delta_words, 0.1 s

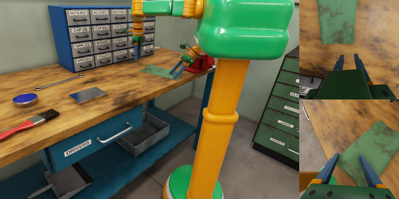R 155 396 1048, -63 76 -14, -20 1 98, 62. L -62 336 1157, -1 100 0, -37 -1 -93, 30. Camera 1293, 2 48 88, 100 -4 0

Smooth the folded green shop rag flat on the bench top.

R right 2 down 2 near 2 ccw 2 open 1 L right 0
